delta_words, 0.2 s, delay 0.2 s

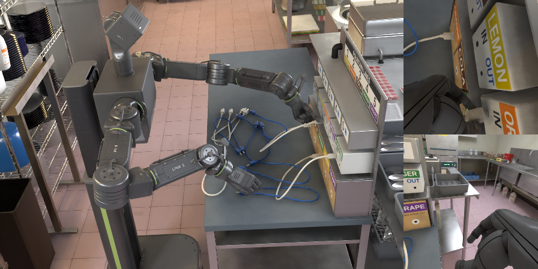R 78 966 1148, 37 82 44, 76 0 -65, 18, tips 12 18 105, 13 60 105, 6 37 62, -8 34 55, -18 33 50. L 353 983 1518, 69 43 -58, -2 -79 -61, 4, tips 8 -28 103, 13 -52 106, 6 -37 53, -9 -36 47, -18 -36 43. Base. Camera 1178, -5 55 83, 100 9 0

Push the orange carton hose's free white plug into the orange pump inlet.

R right 0 close 1t500500500i500500500m500500500r500500500l500500500 L right 1 near 2 tipnear 7 ccw 9 tipright 6 close 4t505488497i502515495m500500500r500500500l500500500 B500500500
